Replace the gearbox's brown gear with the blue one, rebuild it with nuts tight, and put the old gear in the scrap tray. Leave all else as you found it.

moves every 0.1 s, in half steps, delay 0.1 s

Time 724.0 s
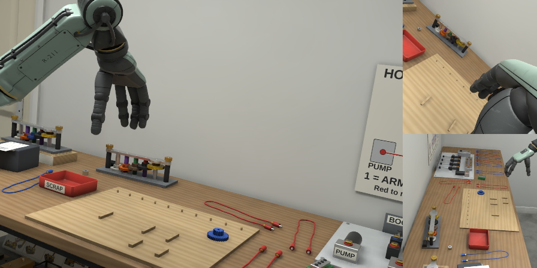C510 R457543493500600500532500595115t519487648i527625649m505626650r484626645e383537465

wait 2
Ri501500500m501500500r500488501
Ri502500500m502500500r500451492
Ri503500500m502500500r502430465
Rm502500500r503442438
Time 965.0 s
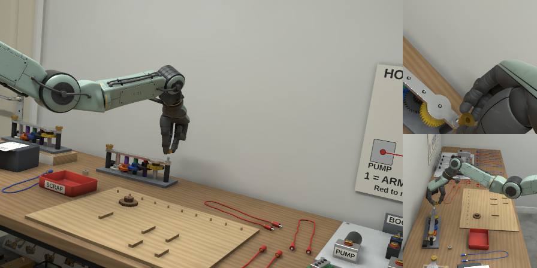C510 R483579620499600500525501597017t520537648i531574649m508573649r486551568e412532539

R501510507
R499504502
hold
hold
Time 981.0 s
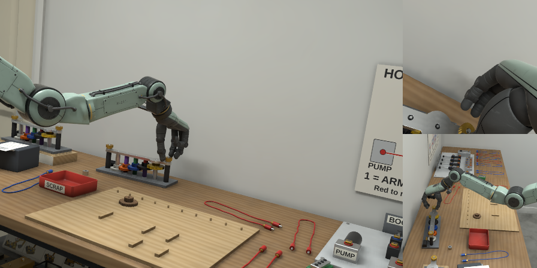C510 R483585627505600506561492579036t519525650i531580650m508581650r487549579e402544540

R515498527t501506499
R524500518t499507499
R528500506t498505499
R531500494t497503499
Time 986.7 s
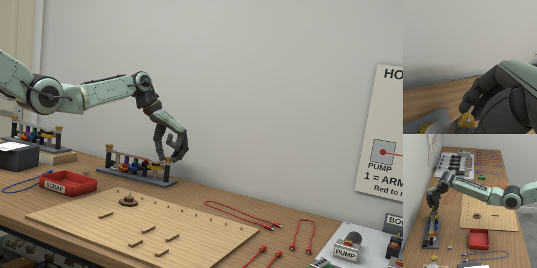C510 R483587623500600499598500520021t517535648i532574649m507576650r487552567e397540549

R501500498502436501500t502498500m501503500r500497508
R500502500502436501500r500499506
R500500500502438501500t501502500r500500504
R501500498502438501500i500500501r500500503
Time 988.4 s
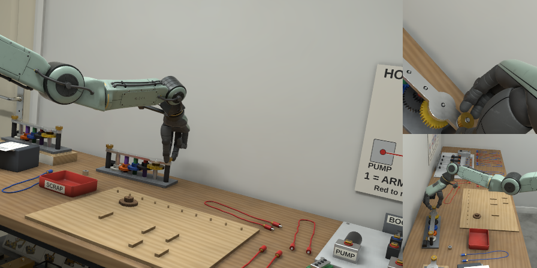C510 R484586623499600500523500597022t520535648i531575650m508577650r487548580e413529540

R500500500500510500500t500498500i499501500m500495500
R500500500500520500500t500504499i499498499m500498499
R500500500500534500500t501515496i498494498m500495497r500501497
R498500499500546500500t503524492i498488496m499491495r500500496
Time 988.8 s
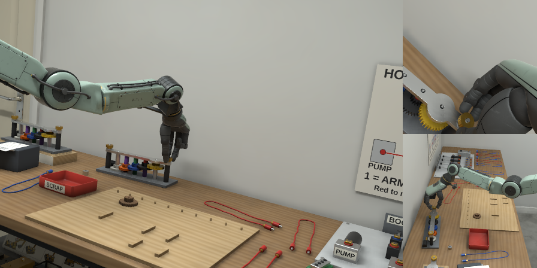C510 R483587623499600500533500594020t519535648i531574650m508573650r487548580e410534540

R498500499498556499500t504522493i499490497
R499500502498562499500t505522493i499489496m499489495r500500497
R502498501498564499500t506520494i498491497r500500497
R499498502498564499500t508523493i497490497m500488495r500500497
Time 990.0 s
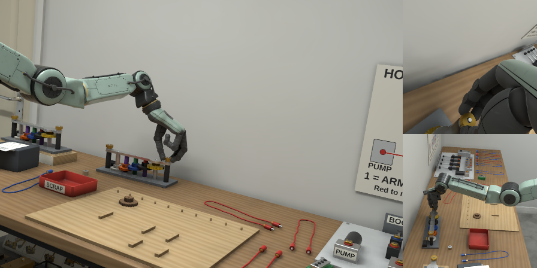C510 R483587623499600500600501491013t515539647i531570649m508574649r487550568e398531555

R500498496500504500500t513524492m499486494
hold
Rt513523492
Rt506511497i499496498m500493497
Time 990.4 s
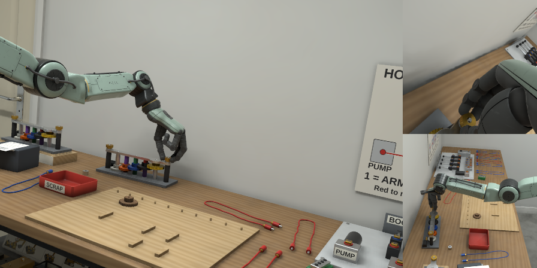C510 R483587623500600500599500486014t515539647i531570649m508574650r487551568e398528556

Rt499500500i500499500m501500500
Rt499500500i500501500m500501500
Rt500499500
R499500497i499501500m500501500
Rt501499500i499501500m500502500
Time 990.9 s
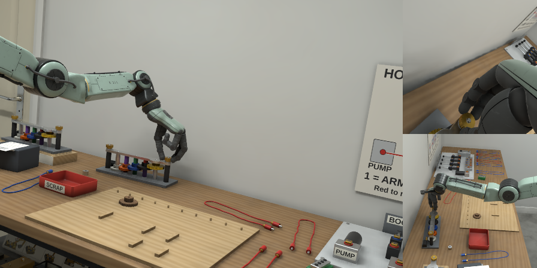C510 R483587623500600500599500485018t514536648i532572649m508576650r487551568e398528556

Rt501496500i500506500m500505500r500499501
Rt503493500i499510500m500506500r500498506
Rt504494500i499510500r500497508
Rt503497501i499505501r500498508
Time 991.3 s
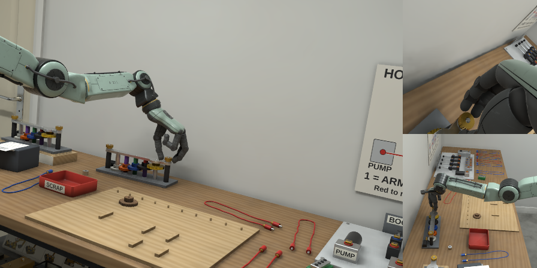C510 R483587623500600500599500485030t516531648i531580649m508581650r487549571e398528556

Rt502499501i500501501r500500506
Rr500500504
R500486500i500499500
R500464500
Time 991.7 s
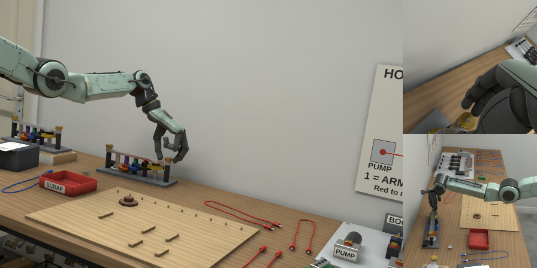C510 R483586623500600500599500485034t519529649i531583650m508582650r487548579e398528556

R498458492500496500500
R494470481500488500500
R492482473500482500500
R490484472499482502500
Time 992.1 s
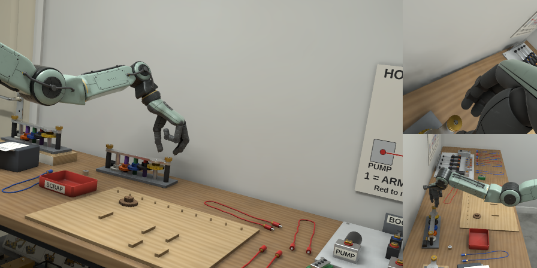C510 R482579620500600500600500491034t519529649i531582650m508582650r487548579e397533554

R490484472499482502500
R489486466500480500500
R485492453500476500500
R481496444499472502500
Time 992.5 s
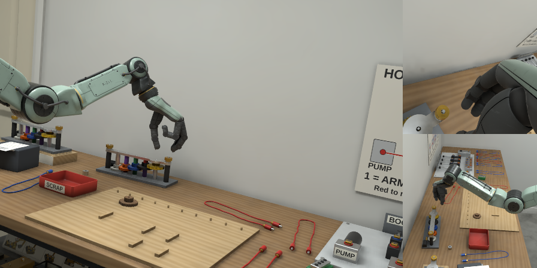C510 R480575613500600500600500507034t519529649i531582650m508582650r487548579e395544547

R478498436499468502500
R475502425499462502500
R472508414499458502500
R469514410501454503500
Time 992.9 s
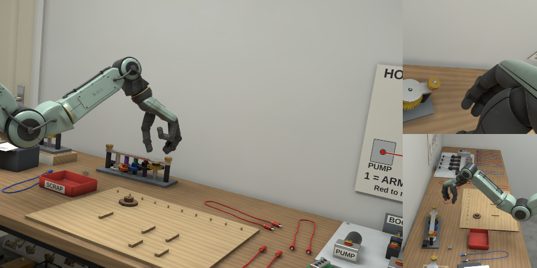C510 R475575597501600500594500533034t519529649i531582650m508582650r487548579e392558534

R470518408501454503500
R470524408499454502500
R471530411499452502500
R472538414499452502500
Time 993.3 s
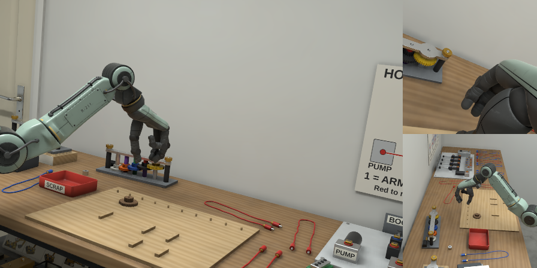C510 R468580577501600500577499564034t519529649i531582650m508582650r487548579e388570517

R474546419500454504500
R478554433500458504500
R485556448499462502500
R493548471499472502500
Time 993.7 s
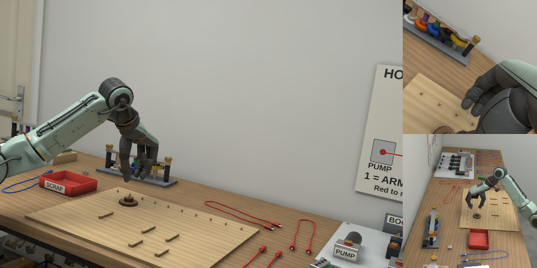C510 R462590561500600500551500586034t519529649i531582650m508582650r487548579e384577504

R497532489499484502500
R499514497499494502500
R500504500
hold
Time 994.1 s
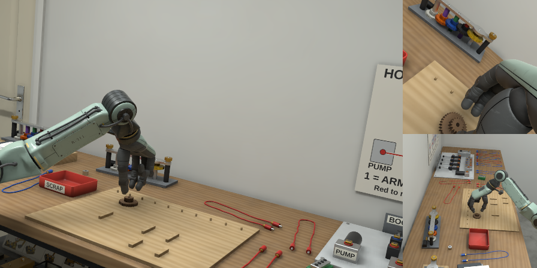C510 R461596558500600500541500591034t519529649i531582650m508582650r487548579e383578501

R500500500500500500500
R499504502
R497518501
R497530501
R497532501
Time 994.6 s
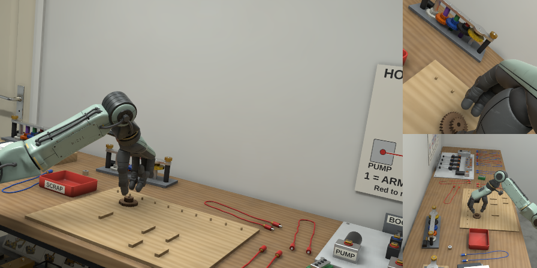C510 R461598558500600500541500591034t519529649i531582650m508582650r487548579e382578501

R497524501
R500512500
hold
R500500500
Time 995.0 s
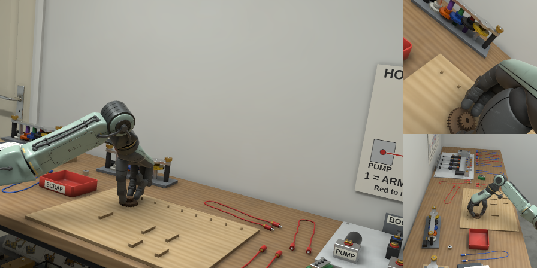C510 R461603558499600500541500591034t519529649i531582650m508582650r487548579e380579500

hold
Rt501503500i500497500m500498500
Rt501506500i500495500m500495500
Ri500495500m500495500
Rt500505500i500494500m500495500
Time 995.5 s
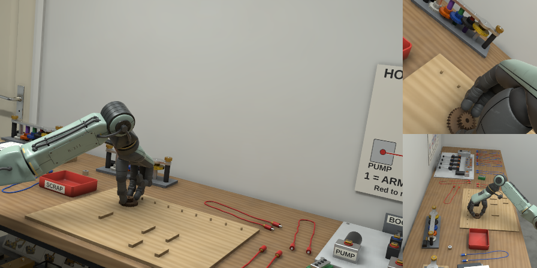C510 R461603558500600500541500591029t519532649i531580650m508580650r487548579e380579500

Rt500504500i500500499m500495500
Rt500499500i500501500m500495500
Rm500495500
Rt500502499m500499499
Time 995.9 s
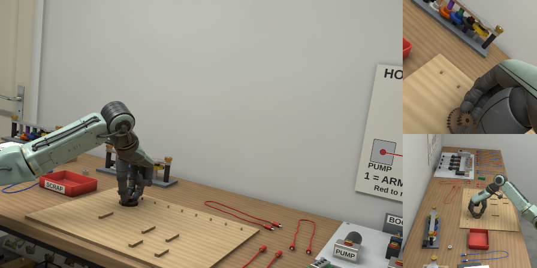C510 R461603558500600500541500591020t520536649i531577650m508574650r487548579e380579500

Rt500507499i500498500m500499499r500500499
Rt500508499i500497499m500499499r500500496
R500494500m500497499
R496476503t500506498i499497498m500496498r500500496
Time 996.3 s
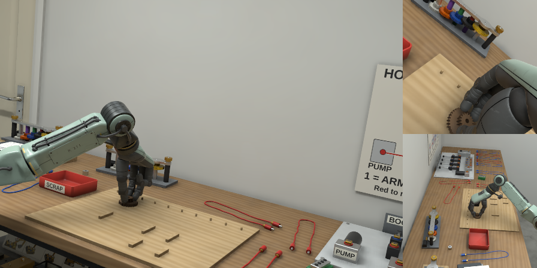C510 R461603558500600500541500591019t520538649i531578650m508573650r487548578e380579500

R484456507500502500500t500503499i500499500m500497499r500500497
R459444521500506500500t500504499i500499500m500496499r500500497
R434444532500508500500r500501497
R418454542500508500500t500506499i500498500m500495498r500501497
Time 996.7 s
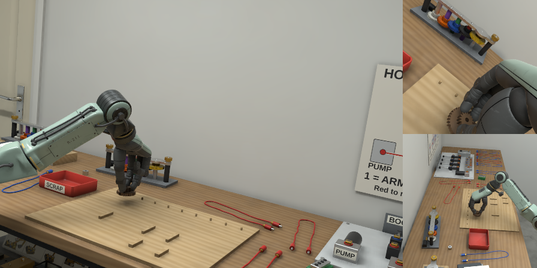C510 R457594561500600500543500590016t520539648i531575649m508573650r487548573e380579501

R410468544500508500500t500507498m500494497r500501497
R409478546499508502500t500509497i499497499m499493497
R408486547499508502500t500510497i499497499r500501498
R406496547499508502500t499511497i499496499m499493497
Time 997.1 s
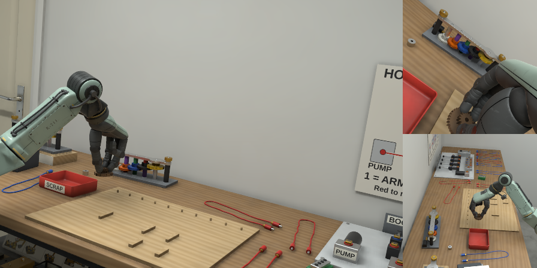C510 R437586570500600500549500587015t521539648i531574649m508572649r487549570e370582504

R407506545501508503500r500502499
R416516541502508501500r500502499
R432524536500506500500
R458528523500504500500
